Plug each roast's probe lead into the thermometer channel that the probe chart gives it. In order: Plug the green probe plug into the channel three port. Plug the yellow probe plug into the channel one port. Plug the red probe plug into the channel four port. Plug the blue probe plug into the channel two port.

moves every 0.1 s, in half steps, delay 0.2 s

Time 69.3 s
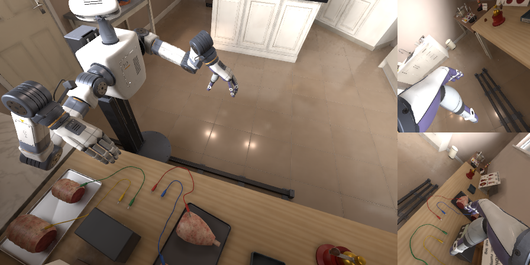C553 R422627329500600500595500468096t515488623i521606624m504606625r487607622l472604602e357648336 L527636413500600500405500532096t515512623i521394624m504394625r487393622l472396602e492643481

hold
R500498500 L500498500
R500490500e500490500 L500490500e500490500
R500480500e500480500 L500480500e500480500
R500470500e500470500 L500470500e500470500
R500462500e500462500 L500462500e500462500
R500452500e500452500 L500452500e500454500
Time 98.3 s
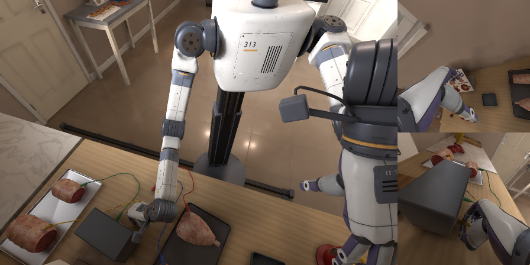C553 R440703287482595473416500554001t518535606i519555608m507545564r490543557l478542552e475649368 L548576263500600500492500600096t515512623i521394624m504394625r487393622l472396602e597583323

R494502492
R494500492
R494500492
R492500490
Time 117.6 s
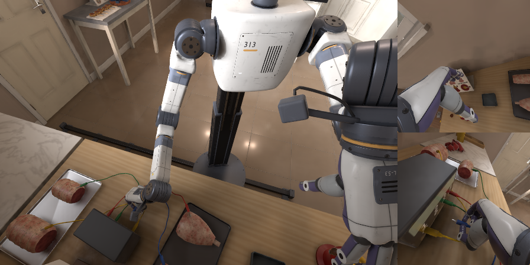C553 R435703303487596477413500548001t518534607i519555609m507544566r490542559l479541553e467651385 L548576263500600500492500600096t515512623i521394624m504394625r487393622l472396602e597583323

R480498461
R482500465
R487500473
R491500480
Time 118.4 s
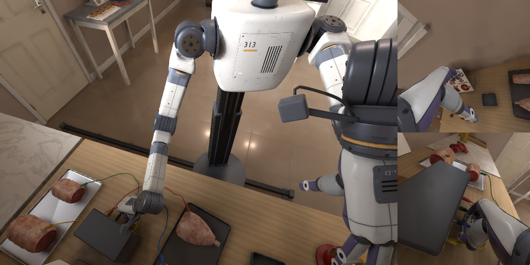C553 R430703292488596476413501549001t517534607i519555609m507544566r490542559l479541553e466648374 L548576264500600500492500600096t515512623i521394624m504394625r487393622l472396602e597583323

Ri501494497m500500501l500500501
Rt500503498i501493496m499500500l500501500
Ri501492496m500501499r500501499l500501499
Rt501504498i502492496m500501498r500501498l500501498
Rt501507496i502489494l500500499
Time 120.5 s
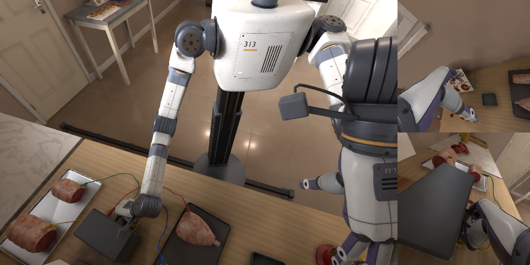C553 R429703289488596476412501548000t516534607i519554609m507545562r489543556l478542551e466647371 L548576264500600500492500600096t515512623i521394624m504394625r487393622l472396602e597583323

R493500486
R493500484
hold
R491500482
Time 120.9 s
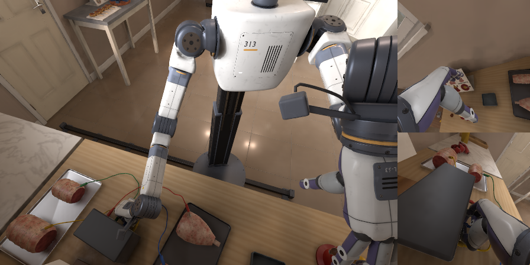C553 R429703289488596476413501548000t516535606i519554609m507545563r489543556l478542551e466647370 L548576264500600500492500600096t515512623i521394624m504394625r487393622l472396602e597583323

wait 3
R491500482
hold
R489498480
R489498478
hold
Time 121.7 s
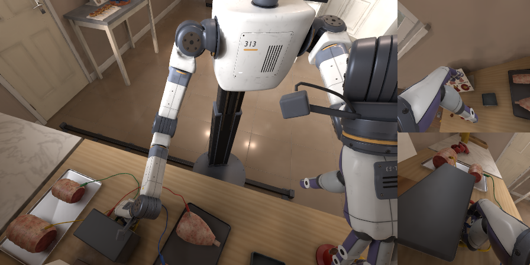C553 R429703288488596476413501548000t515535606i519554609m507545563r489543556l478542551e466647370 L548576264500600500492500600096t515512623i521394624m504394625r487393622l472396602e597583323

hold
hold
hold
hold
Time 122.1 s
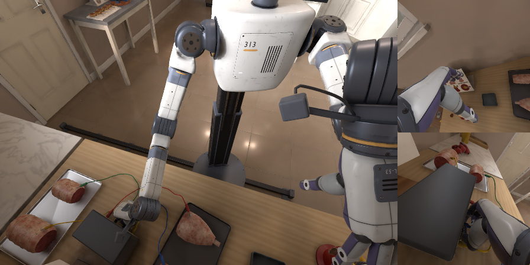C553 R428703287488596476413501548000t516535606i519554609m507545563r489543556l478542551e466646369 L548576264500600500492500600096t515512623i521394624m504394625r487393622l472396602e597583323

R496498496t504515491i504483488
R498498502t501506498i501494497
Rt500499500i500501500
R498498500t500497500i500503500
R500488502t500495499i500505499
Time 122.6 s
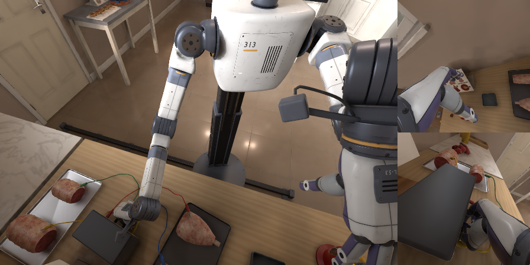C553 R428703288488596476412501548001t516534607i519555610m507545563r489543556l478542551e466647369 L548576263500600500492500600096t515512623i521394624m504394625r487393622l472396602e597583323

R502476506t501491500i499512498m500499505r500498504l500498504
R509468520t501495500i499509499m500500506r500499503l500499503
R514466533498498502500t501500500i499504500m500500506r500498506l501498506
R516466553496498502500t501503500m500500506r500499503l501500503
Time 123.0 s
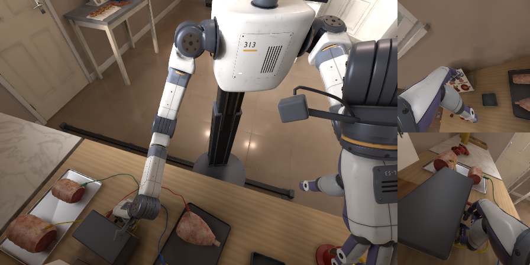C553 R429698289488596475413501548014t516526607i518565608m507544567r490542559l478540554e465647372 L548576263500600500492500600096t515512623i521394624m504394625r487393622l472396602e597583323

R517466569492498504500i500499500m500499505l500500503e486512581
R514466581492498504500r500500502l500500502e482508595
R510466586492496504500e484504599
R508470582492496504500m500500501r500500502e488502595
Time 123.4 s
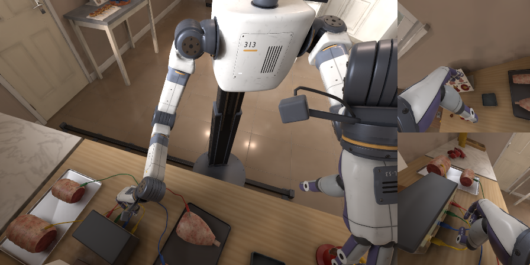C553 R432691303486595471412501547011t517529607i518565608m507544573r490541562l478540557e462650388 L548576263500600500492500600096t515512623i521394624m504394625r487393622l472396602e597583323

R509474576492498504500r500500502l501500501e490498587
R509478562492498504500
R504482548494498504500
R501488530496498504500r500499501
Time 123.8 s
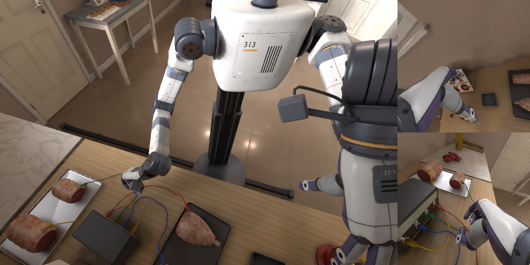C553 R434685318483592465411501545010t517529607i518565608m507543574r490541565l479540559e460649406 L548576264500600500492500600096t515512623i521394624m504394625r487393622l472396602e597583323

R503494518496500502500
hold
hold
hold
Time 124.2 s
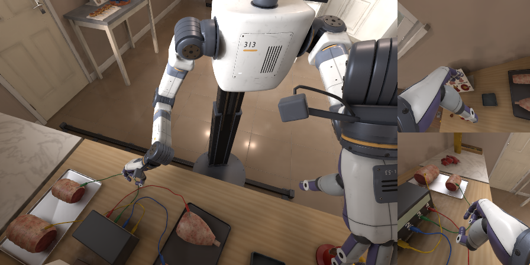C553 R434683323482591462410501544010t517529607i518565608m507543574r490540566l479540559e460649412 L548576264500600500492500600096t515512623i521394624m504394625r487393622l472396602e597583323

hold
hold
R504486506t499490500i499511499
R507470512t497484508i497521511
R509454520t498478515i497530517e491492512
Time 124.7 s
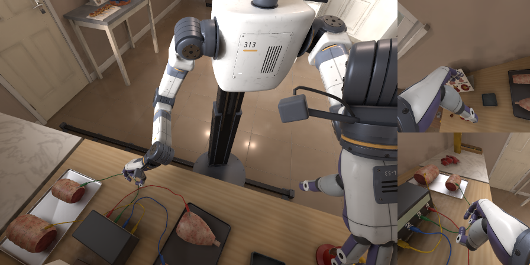C553 R434683323482591462410501544011t517529607i518565608m507543574r490540566l479540559e460649412 L548576263500600500492500600096t515512623i521394624m504394625r487393622l472396602e597583323

R509444522t498470515i499530513e487490513
R509440522t500475508e488492509
R509446520i501508499e492496504
R507460514t500494499e494498502
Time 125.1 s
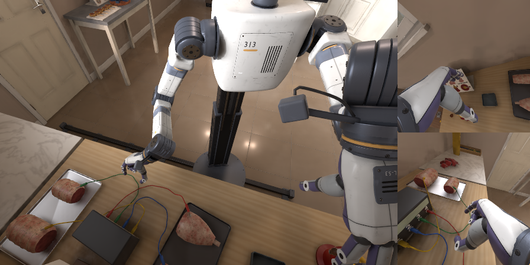C553 R436672327482591462410501544060t515498624i515602624m507543574r490540566l479540559e459647414 L548576263500600500492500600096t515512623i521394624m504394625r487393622l472396602e597583323

R504472508e494500500
R502486504
hold
R500500500
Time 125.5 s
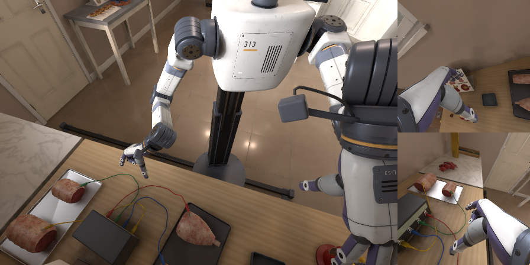C553 R438664329482591462410501544072t515487623i515606623m507543574r490540566l479540559e457647414 L548576263500600500492500600096t515512623i521394624m504394625r487393622l472396602e597583323

hold
hold
hold
hold
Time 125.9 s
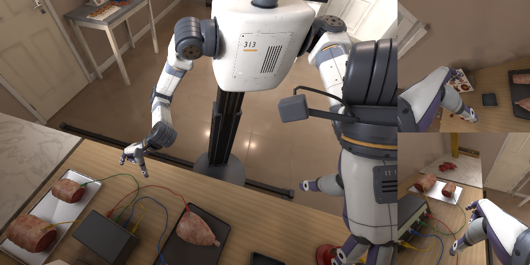C553 R438664329482591462410501544072t515487623i515606623m507543574r490540566l479540559e457647414 L548576263500600500492500600096t515512623i521394624m504394625r487393622l472396602e597583323

hold
hold
hold
hold
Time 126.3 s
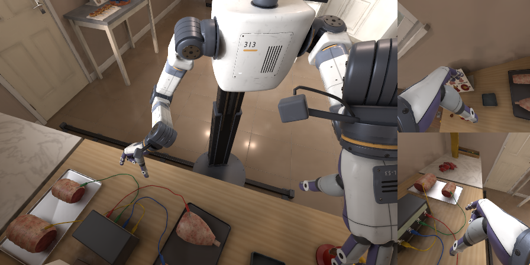C553 R438664329482591462410501544072t515487623i515606623m507543574r490540566l479540559e457647414 L548576263500600500492500600096t515512623i521394624m504394625r487393622l472396602e597583323

done
